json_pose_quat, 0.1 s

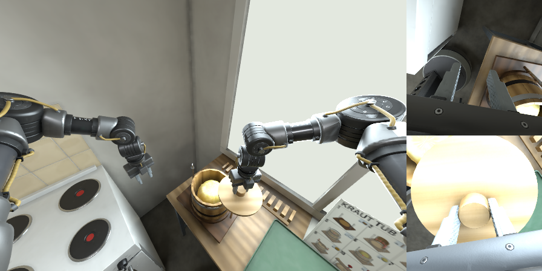R 464 -123 319, -1 0 -100, 28 -96 0, 43. L 497 324 296, 0 0 -100, 79 -62 0, 42. Base. Camera 136 8 864, 78 7 -62, 9 -100 0
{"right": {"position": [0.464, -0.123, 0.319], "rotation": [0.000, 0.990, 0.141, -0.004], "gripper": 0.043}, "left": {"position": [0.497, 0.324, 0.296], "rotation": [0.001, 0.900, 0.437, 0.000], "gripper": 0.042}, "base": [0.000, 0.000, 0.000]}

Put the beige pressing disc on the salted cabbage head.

{"right": {"position": [0.501, -0.073, 0.320], "rotation": [0.001, 0.983, 0.181, 0.000], "gripper": 0.033}}
